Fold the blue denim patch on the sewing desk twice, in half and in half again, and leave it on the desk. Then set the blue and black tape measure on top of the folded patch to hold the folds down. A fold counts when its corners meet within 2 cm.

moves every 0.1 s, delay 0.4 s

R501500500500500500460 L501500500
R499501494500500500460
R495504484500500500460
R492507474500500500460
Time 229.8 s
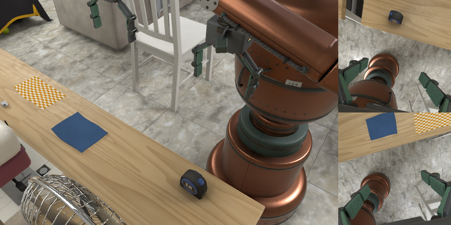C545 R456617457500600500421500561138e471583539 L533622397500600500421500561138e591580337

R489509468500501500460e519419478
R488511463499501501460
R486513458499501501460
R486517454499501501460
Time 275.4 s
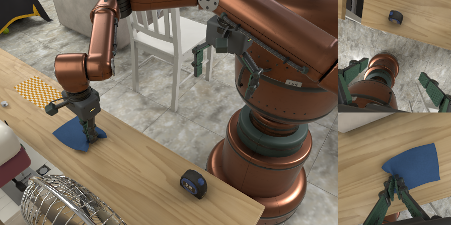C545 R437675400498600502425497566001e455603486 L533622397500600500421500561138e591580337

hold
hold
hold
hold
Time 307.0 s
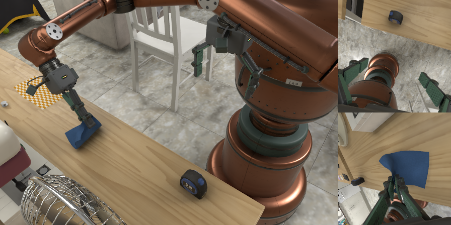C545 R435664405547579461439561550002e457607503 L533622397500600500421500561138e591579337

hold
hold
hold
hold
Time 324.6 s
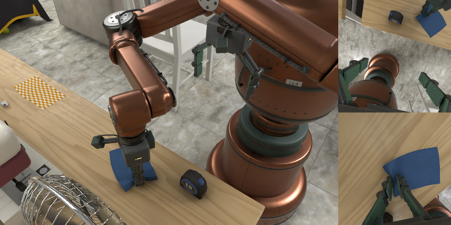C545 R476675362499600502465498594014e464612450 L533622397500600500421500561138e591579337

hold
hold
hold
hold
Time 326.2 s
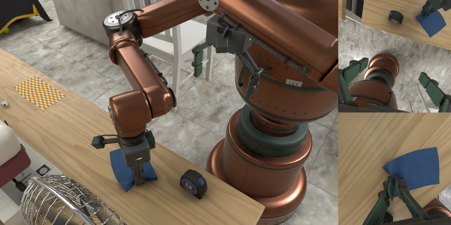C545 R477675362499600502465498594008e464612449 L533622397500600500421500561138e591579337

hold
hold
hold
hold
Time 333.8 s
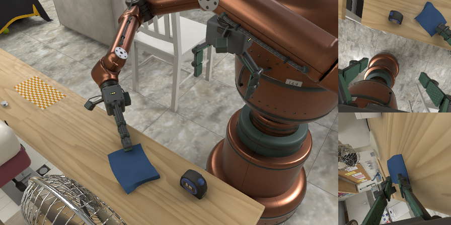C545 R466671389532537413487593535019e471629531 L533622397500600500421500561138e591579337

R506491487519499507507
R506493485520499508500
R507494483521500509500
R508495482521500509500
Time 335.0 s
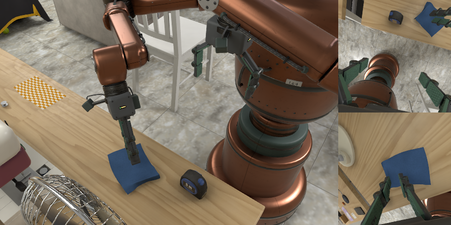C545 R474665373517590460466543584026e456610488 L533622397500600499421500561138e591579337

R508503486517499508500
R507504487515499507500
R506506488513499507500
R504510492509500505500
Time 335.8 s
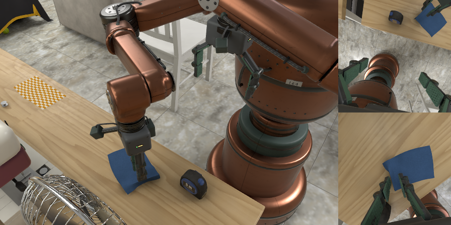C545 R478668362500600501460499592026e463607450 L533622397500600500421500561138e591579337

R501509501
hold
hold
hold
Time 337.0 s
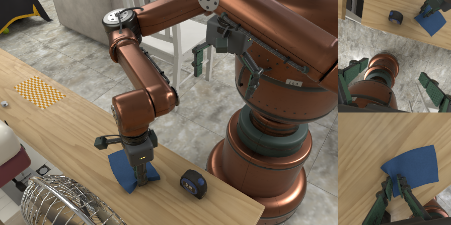C545 R478675363499600502461498592013e464610450 L533622397500600500421500561138e591579337

R499500503500500500495
R499500503
hold
hold
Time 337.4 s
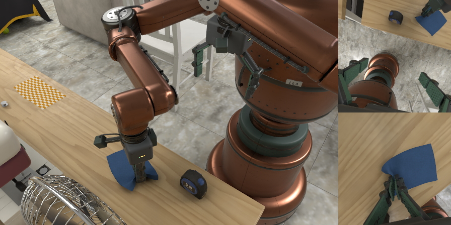C545 R478675364499600502461498592003e463609451 L533622397500600500421500561138e591579337

R500500501
hold
R500499500
R500497501499500499500
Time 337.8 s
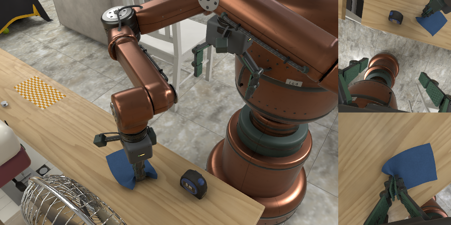C545 R477675364499600502461498592003e463609451 L533622397500600500421500561138e591579337

R499492502494500497500
R499485504488500495500
R497482507483500493500
R496481511482500492500
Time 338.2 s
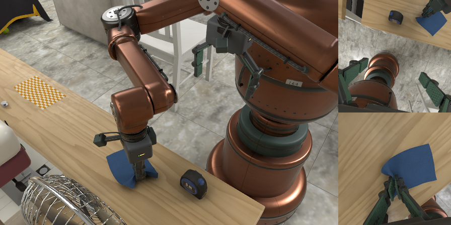C545 R477675365499600502461498592000e463609452 L533622397500600500421500561138e591579337

R495482512481500491500
R494484513480500491500
R493487514479500491500
R492489516479500491500
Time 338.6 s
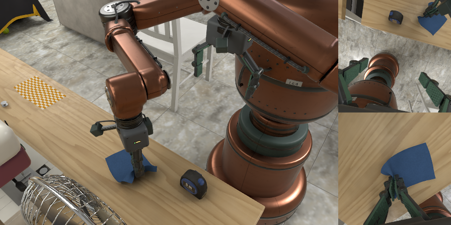C545 R476669367506599485461516591004e458609465 L533622397500600500421500561138e591579337

R492491518479499491500
R492494517479499490500
R493499516479500490500
R493501515479500490500
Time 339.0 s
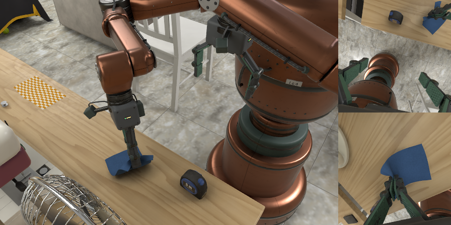C545 R474665372516591461464542583003e456610486 L533622397500600500421500561138e591579337

R493504515479500491500
R493504515479500491500
R493506515480500492500e512508536
R492508514481500492500
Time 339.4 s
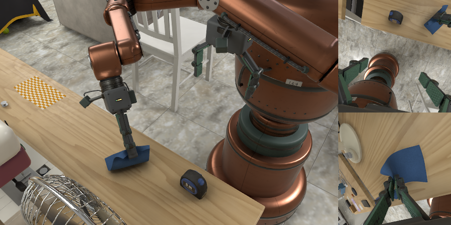C545 R471664377526576441470565570003e458611506 L533622397500600500421500561138e591579337

R493510512483500493500
R494511510485500493500
R496511509488500494500
R497511507490500495500
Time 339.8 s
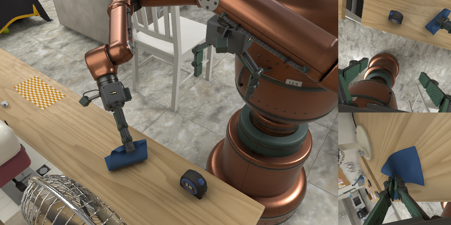C545 R469665383533556424477583552003e462613520 L533622397500600500421500561138e591579337

R498509506492500497500
R499506504495500498500
R500503502497500499500
hold
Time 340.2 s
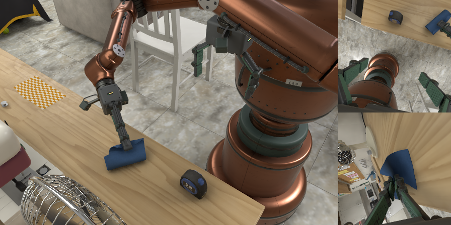C545 R467669386537541416484591538003e467624526 L533622397500600500421500561138e591579337

hold
hold
hold
hold
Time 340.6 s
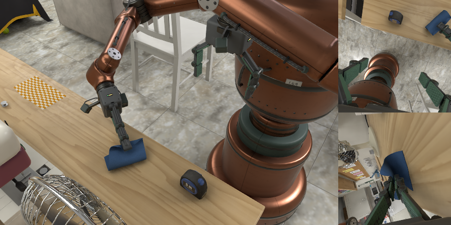C545 R466671388537536414486593533003e469629527 L533622397500600500421500561138e591579337

hold
hold
hold
hold
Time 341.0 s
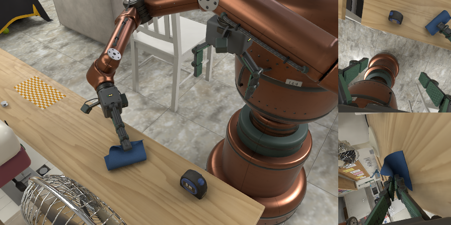C545 R466671387537536414486593533004e469629527 L533622397500600500421500561138e591579337

R501500500500500500518
hold
hold
hold
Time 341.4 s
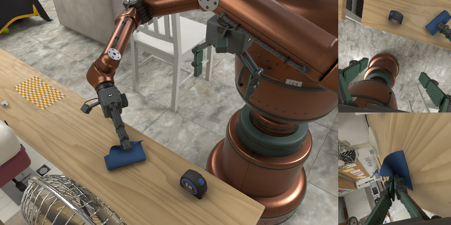C545 R466671387537536414486593533003e469629527 L533622397500600500421500561138e591579337

hold
hold
hold
L499500500500500500460
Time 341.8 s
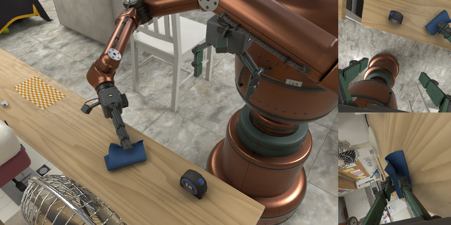C545 R466671387537536414486593533019e469630527 L533622397500600500421500561138e591579337

L492502498500501500460e499493502
L483504495500503500460e498486504
L475507493500504500460e497479507
L470509492500505500463e493484509
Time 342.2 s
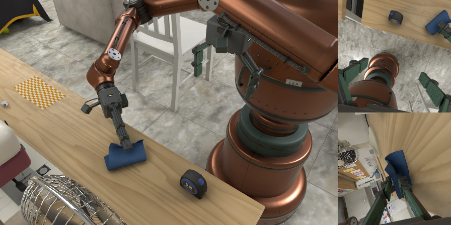C545 R466671387537536414486593533019e469630527 L533622397500600500421500561138e591579337

L466512492500505501500
L463514491500506501500
L460516491500506501500
R500499500 L459518491500507501500
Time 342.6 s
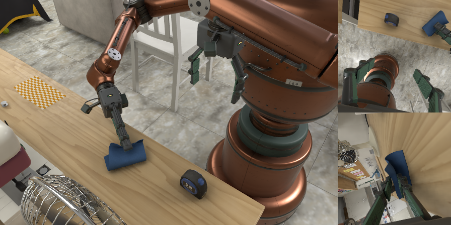C545 R466671387537536414486593533019e469629527 L525624395501600500423501564103e590574339

L460520491500508501500
L460521489500508501500
L462522488500508501500
L464523489499508501500
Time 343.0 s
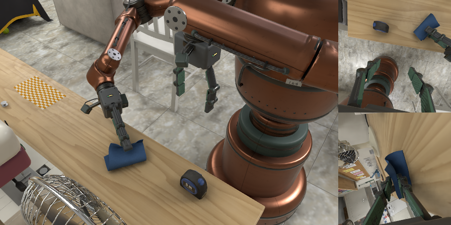C545 R466671387537536414486593533019e469630527 L512629392501600500428501570085e583576344

L466524491499508502500
L468525493499508502500
L472526494500508501500
L475527495500508501500
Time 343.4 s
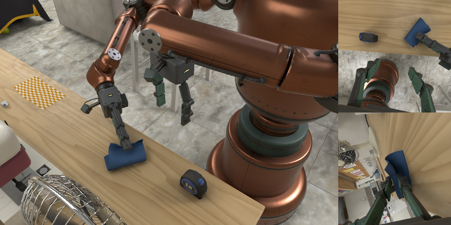C545 R466671387537536414486593533019e469629527 L498637388501600500436501576085e575580351

L478527495500508501500
L482527496499508501500
L485526497499508501500
L489524498500507502500
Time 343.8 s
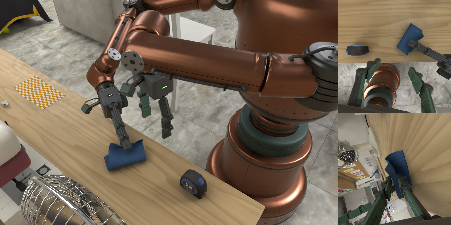C545 R466671387537536414486593533019e469629527 L487646386501600500443500582085e569585358

L491522498500506501500
L493520498500505501500
L495518498500505501500
L497515499500504501500
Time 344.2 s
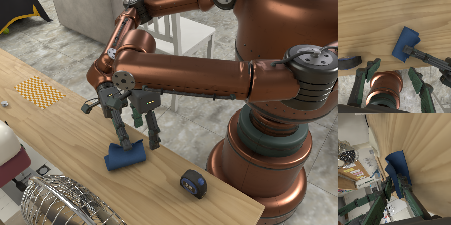C545 R466671387537536414486593533019e469629527 L482654384501600500451501587085e566589363

L499509500
L500504500
hold
hold
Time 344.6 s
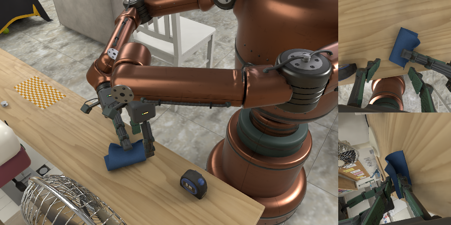C545 R466671387537536414486593533019e469629527 L479662384500600500457500590085e564594365

hold
hold
hold
L501499500
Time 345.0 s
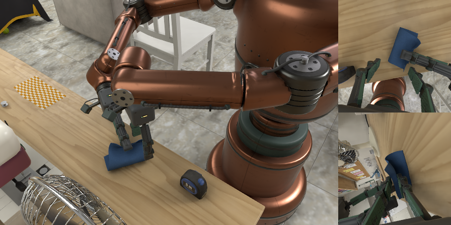C545 R466671387537536414486593533019e469630527 L479663384500600500458500591085e564594366

L502499500
hold
hold
hold
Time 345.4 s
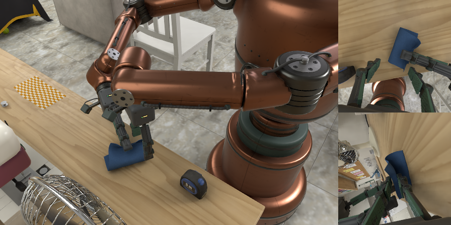C545 R466671387537536414486593533019e469630527 L479663384500600500458500591085e564594365

L499507500499500500500
L498515501
L498522501499500499500
L499523500
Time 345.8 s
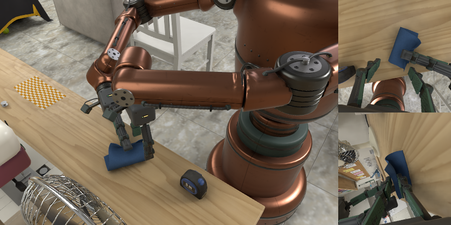C545 R466671387537536414486593533019e469630527 L479663384500600500458500591085e564594365

L500521500
L501518500
L502514500
L501511500
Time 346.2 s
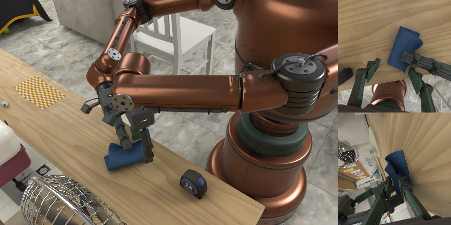C545 R466671387537536414486593533019e469630527 L478670384501600499458501591085e563598368

L501507500
L501506499
L501505498499500500500
hold
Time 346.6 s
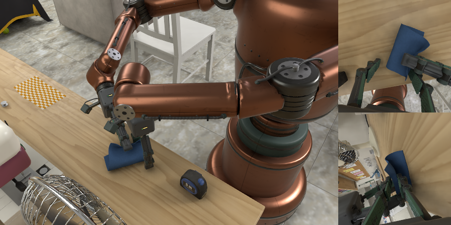C545 R466671387537536414486593533019e469629527 L478675384501600499458501591085e563601368

hold
R500500500500500500481
hold
hold
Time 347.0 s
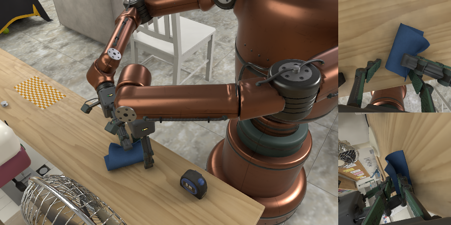C545 R466671387537536414486593533019e469630527 L478676384499600500458500591085e563601367

hold
hold
hold
hold
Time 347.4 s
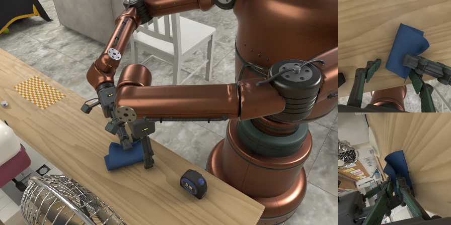C545 R466671387537536414486593533002e469630527 L478676384499600500458500591085e563601367

hold
hold
hold
hold
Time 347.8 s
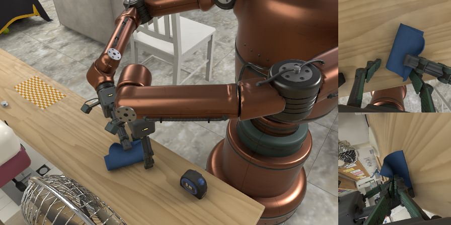C545 R466671387537536414486593533003e469630527 L478676384499600500458500591085e563601367

R501499498500499500500
R500498496500497500500
R499498494500494500500
R498498494500493500500
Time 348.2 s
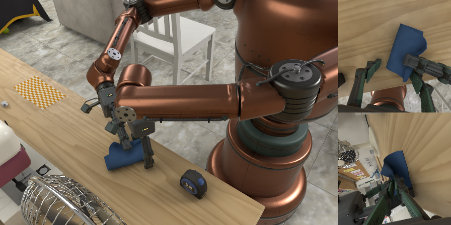C545 R466671388537536414486593533000e469630527 L478676384499600500458500591085e563601367

R499499493500492500500
R499500493500492500500
R500502493500492500500
R501503494501493500500
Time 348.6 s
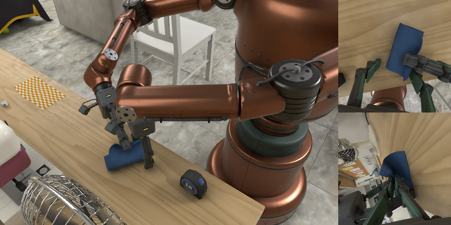C545 R466671386542536417484593532000e469632524 L478676384499600500458500591085e563601367

R501502496501495500500
R500500498500497500519
R500500499500499500500
hold
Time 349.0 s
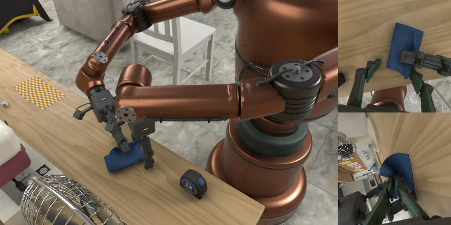C545 R465671384549536420482593531003e468634519 L478676384499600500458500591085e563601367

hold
hold
hold
hold
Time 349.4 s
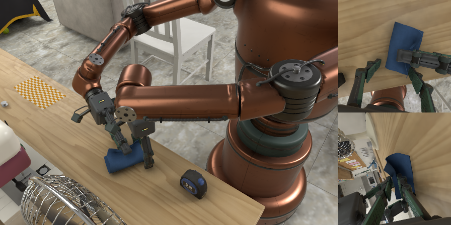C545 R465671383551536422481593530019e468635516 L478676384499600500458500591085e563601367

hold
R500501500
R499501500
hold
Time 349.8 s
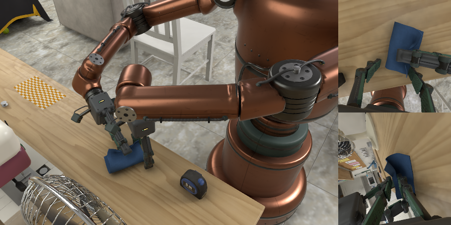C545 R465671383551536422481593530019e468635516 L478676384499600500458500591085e563601367

hold
hold
R499500502
R497500506
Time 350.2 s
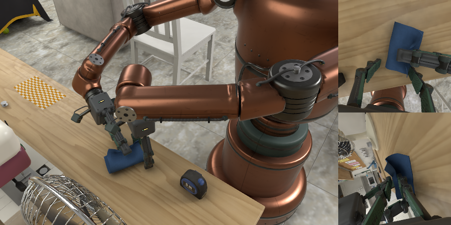C545 R465671383551536422481593530019e468635516 L478676384499600500458500591085e563601367

R494500509
R492500511
R492500513e500494508
R492500514
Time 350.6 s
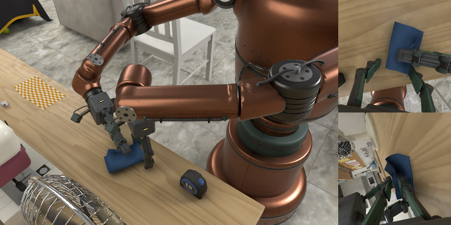C545 R465671384551536422481593530019e468635516 L478676384499600500458500591085e563601367

R491499515
R491498515
R491496515503500502500
R491493514505500504500
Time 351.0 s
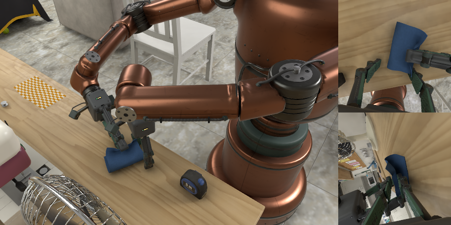C545 R462671389551536422481593530019e468634519 L478676384499600500458500591085e563601367

R492488511509500506500
R493486510511500507500
R495483507513500508500
R496484506513500508500
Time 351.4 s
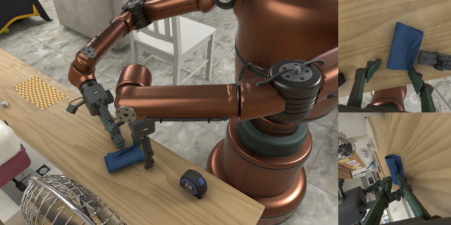C545 R458670394550539423479592533019e468630522 L478676384499600500458500591085e563601367

R498488503509500506500
R499494502
hold
hold
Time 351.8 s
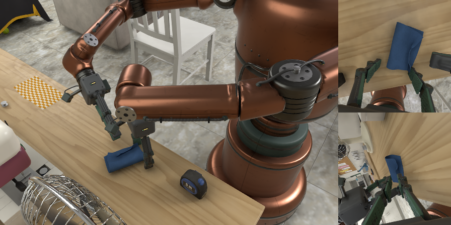C545 R456665397547552428472586544019e465621524 L478676384499600500458500591085e563601367

hold
hold
hold
R501500499
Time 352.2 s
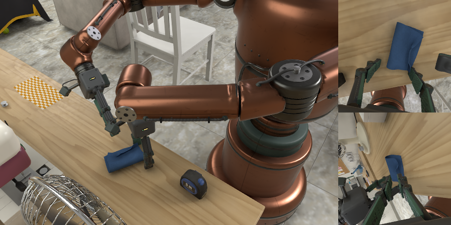C545 R456663398544558432469582549019e464615523 L478676384499600500458500591085e563601367

R502500499
hold
hold
hold
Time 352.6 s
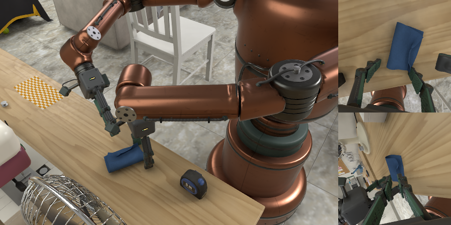C545 R456663397544558432469582549019e464615523 L478676384499600500458500591085e563601367

hold
hold
hold
hold
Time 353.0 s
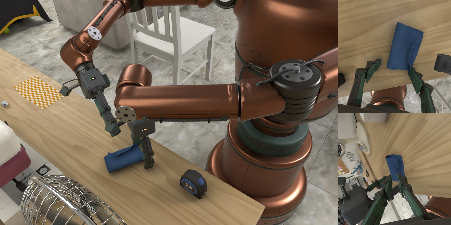C545 R456663397545558432469582549019e464615523 L478676384499600500458500591085e563601367

hold
hold
hold
hold
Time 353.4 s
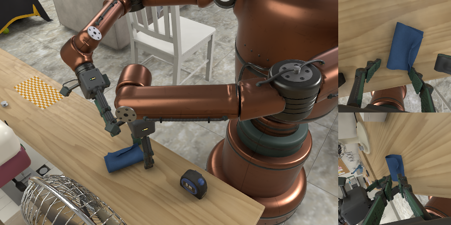C545 R456663397545558432469582549019e464615523 L478676384499600500458500591085e563601367

hold
hold
L502501498
L502497498
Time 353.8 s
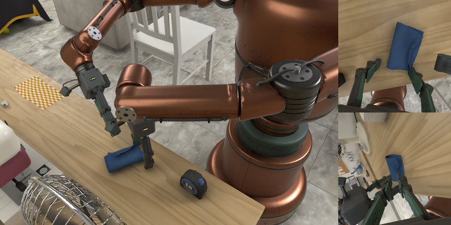C545 R456663397545558432469582549019e464615523 L478676384499600500458500591085e563601367

L501491499
L500485501
L501475503
L503467502
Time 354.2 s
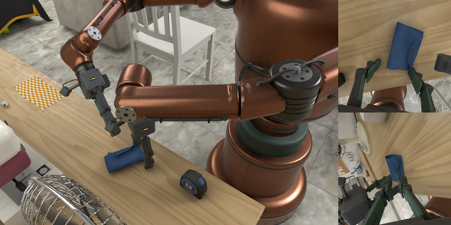C545 R456663397545558432469582549019e464615523 L478675384499600500458500591085e563601367

L507461499
L510459497
L512466494500496500500
L514475493500492500500
